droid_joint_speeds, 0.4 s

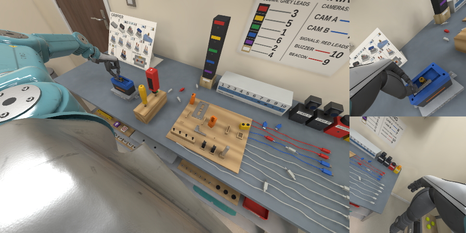R joints 106 93 -63 115 -88 91 -158, 369 -448 405, 0 0 -100, 100 0 0, 96, tips 15 -12 123, 21 106 124, 4 106 125. L joints 95 94 -117 53 137 -42 -49, 325 745 117, -1 -5 -100, -98 -22 2, 1, tips 17 -34 125, 17 -56 126, 7 -45 62. Torso joints 379. Base. Head 45 52. Camera 98 53 568, 43 43 -79, 71 -71 0

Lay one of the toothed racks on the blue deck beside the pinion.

[0.00, 0.00, 0.00, 0.00, 0.00, 0.00, 0.00, 0.00, 0.000, 0.000, 0.000, 0.000, 0.000, 0.000, 0.000, 0.000, 0.000, -0.01, -0.03, -0.04, -0.06, 0.09, -0.01, -0.07, 1.00, 0.000, 0.000, 0.000, 0.000, 0.000, 0.000, 0.000, 0.000, 0.000, 0.000, 0.000, 0.000, 0.000, 0.00, 0.00]
